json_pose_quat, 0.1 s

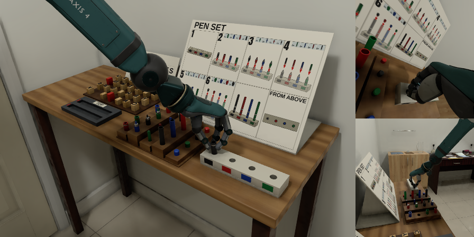R 656 -196 854, 6 -10 -99, 97 -23 8, 2, tips 16 37 124, 21 51 124, 4 57 126. Camera 322 -692 1257, 39 78 -48, 88 -48 -7
{"arm": {"position": [0.656, -0.196, 0.854], "rotation": [0.059, 0.785, 0.617, -0.007], "gripper": 0.002, "thumb": [0.016, 0.037, 0.124], "index": [0.021, 0.051, 0.124], "middle": [0.004, 0.057, 0.126]}}

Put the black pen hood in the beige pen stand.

{"arm": {"position": [0.656, -0.196, 0.849], "gripper": 0.000, "thumb": [0.017, 0.047, 0.120], "index": [0.021, 0.049, 0.123], "middle": [0.005, 0.047, 0.121]}}
